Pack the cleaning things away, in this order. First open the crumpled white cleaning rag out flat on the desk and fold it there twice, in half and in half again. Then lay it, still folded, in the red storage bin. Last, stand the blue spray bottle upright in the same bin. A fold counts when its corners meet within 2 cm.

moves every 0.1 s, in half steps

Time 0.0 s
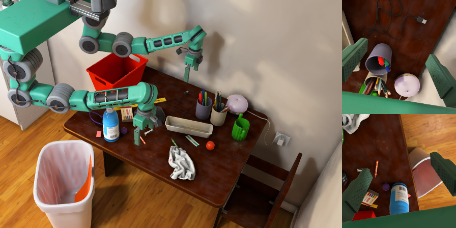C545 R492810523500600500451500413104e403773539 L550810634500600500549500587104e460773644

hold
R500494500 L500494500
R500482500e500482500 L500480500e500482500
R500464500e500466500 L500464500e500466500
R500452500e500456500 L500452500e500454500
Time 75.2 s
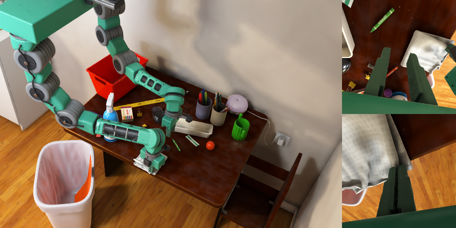C545 R503861510500600500577500436002e411790533 L523830544499600500451500413029e464780617

R504490498500498500500
R509482495501494498500
R516482490501486498500
R516492490500478500500
R511496493500484500500
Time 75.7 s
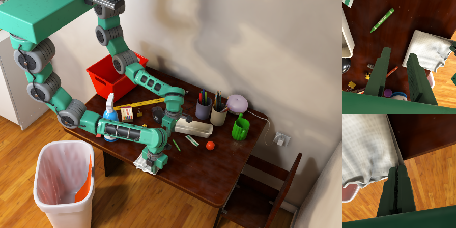C545 R505858508500600500583500444002e414789532 L523830544499600500451500413029e464780617

hold
R498500499500498500500
R499502502
hold
hold
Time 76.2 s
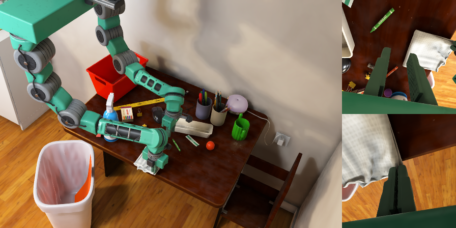C545 R506858508501600500585500447002e414789532 L523830544499600500451500413029e464780617

hold
hold
R500506500
R503512500500500500516
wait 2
R500496500
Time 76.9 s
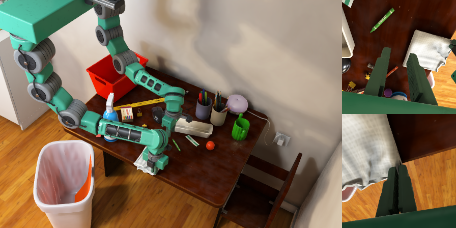C545 R506860508501600500585500447006e415789532 L523830544499600500451500413029e464780617

R500494500500500500514
R497482495
R489470491503500500508 L498502496497500500490
R470474486509498495500 L488512483493500502500
R451488481516496492511 L478526470491500505480
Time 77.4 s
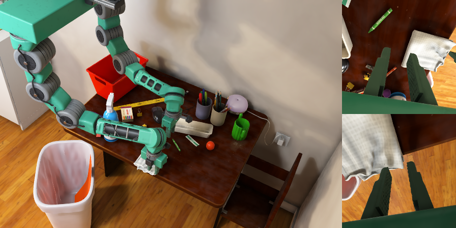C545 R504855507501600502585500447028e411789532 L522831543499600498451498413029e464781617

R438500481520494491500 L471534459489500507500
R440504483523494487507 L472534455487500507475
R446510490520496488500 L471536454485500506500
R454514499516496490500 L469538452486500504500
R468516508512498494500 L469538452488500506500
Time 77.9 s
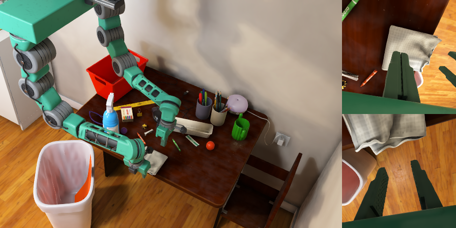C545 R489856503512597521587500451040e397793533 L514841531493599487452485414000e463783615

R477516513510500497500 L471536454488500506500
R483516518508500496500 L471534454489500504500
R483516518505500497500 L471534456492500504500
R484514513504500498500 L476530463492500504500
R491508508504500498500 L486520473493500502500
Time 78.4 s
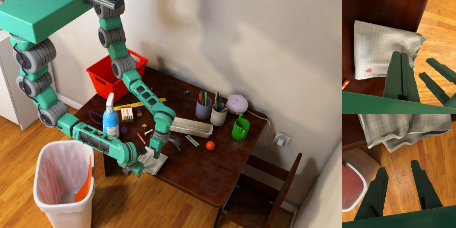C545 R483860507515595527587500451040e392794536 L506850519488597479452476415000e463784612

R496506505 L493510487496500502500
hold
hold
hold
R501508506501500498491 L501516496
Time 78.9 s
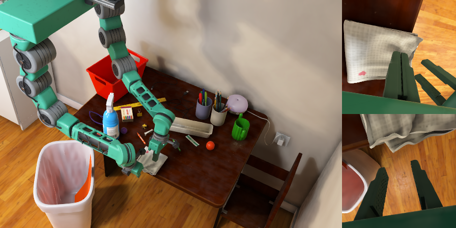C545 R483861507515595528587501451040e391794536 L505851517487597477453474416000e463784612

R503518510501500498485 L501530493
R504520511 L501536493
R507516511e499514502 L499532494e504498495
R505510509 L501528496
R503506510 L500524500
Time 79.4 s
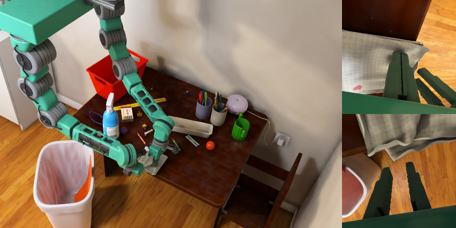C545 R484865510516594529587500451025e391796537 L505860516487597477453474416000e464784609

R504500511 L501514498
R507498513 L500510500
R509496515
R508494512 L500500500
R508492512
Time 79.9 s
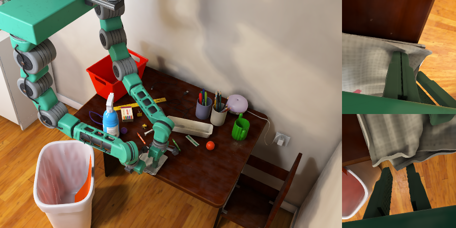C545 R486864513516594529587500451025e391796537 L505862516487597477453474416000e464785609

R507494511500500500490
R504498508
R502500504500500500476
R500502500
hold
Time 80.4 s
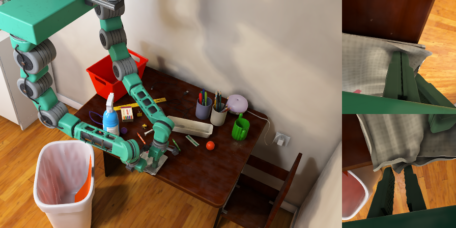C545 R487864515516595529587500451014e392796537 L505862516487597477453474416000e464785609

R500502500
hold
hold
hold
hold
